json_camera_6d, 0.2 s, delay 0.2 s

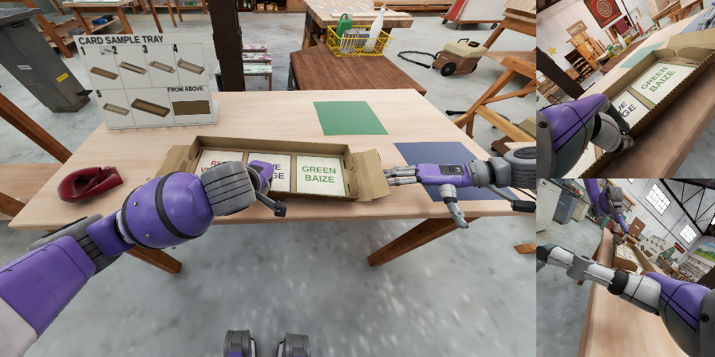R 390 47 516, -24 53 81, -91 -42 1, 96, tips 122 2 32, 23 126 113, 5 133 117, -14 128 113. L -9 36 487, 3 53 85, -28 82 -50, 0, tips 15 -40 124, 21 -53 125, 4 -51 125, -12 -47 119. Base. Camera 1275, 0 -62 -78
{"right": {"position": [0.390, 0.047, 0.516], "rotation": [-0.351, 0.732, -0.583, -0.905, -0.424, 0.012], "gripper": 0.096, "thumb": [0.122, 0.002, 0.032], "index": [0.023, 0.126, 0.113], "middle": [0.005, 0.133, 0.117], "ring": [-0.014, 0.128, 0.113]}, "left": {"position": [-0.009, 0.036, 0.487], "rotation": [0.959, 0.222, -0.176, -0.281, 0.818, -0.501], "gripper": 0.000, "thumb": [0.015, -0.040, 0.124], "index": [0.021, -0.053, 0.125], "middle": [0.004, -0.051, 0.125], "ring": [-0.012, -0.047, 0.119]}, "base": [0.000, 0.000, 0.000]}

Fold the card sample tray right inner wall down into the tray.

{"right": {"position": [0.390, 0.047, 0.516], "rotation": [-0.350, 0.733, -0.584, -0.906, -0.424, 0.011], "gripper": 0.096, "thumb": [0.122, 0.001, 0.032], "index": [0.023, 0.127, 0.113], "middle": [0.002, 0.131, 0.119], "ring": [-0.015, 0.127, 0.113]}, "left": {"position": [-0.010, 0.039, 0.491], "rotation": [0.959, 0.223, -0.175, -0.282, 0.812, -0.510], "gripper": 0.000, "thumb": [0.015, -0.050, 0.121], "index": [0.020, -0.045, 0.122], "middle": [0.004, -0.050, 0.125], "ring": [-0.011, -0.046, 0.118]}, "base": [0.000, 0.000, 0.000]}
